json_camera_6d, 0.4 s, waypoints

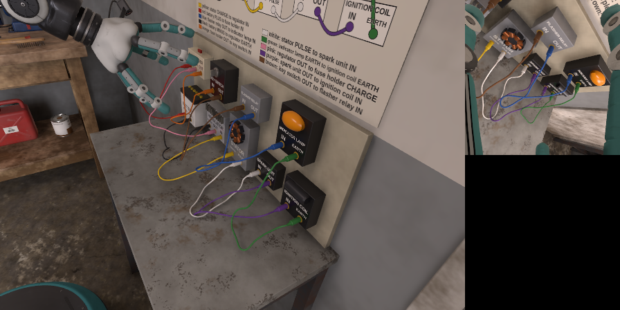R -129 -171 602, 76 32 56, 35 53 -78, 158, tips 0 -90 147, 86 -28 147, 53 73 147, -53 73 147, -86 -28 147. Base. Camera 553, 5 -80 -59
{"arm": {"position": [-0.129, -0.171, 0.602], "rotation": [0.546, -0.786, -0.291, 0.346, 0.528, -0.776], "gripper": 0.158, "thumb": [0.000, -0.090, 0.147], "index": [0.086, -0.028, 0.147], "middle": [0.053, 0.073, 0.147], "ring": [-0.053, 0.073, 0.147], "little": [-0.086, -0.028, 0.147]}, "base": [0.000, 0.000, 0.000]}

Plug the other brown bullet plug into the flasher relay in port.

{"done": true}
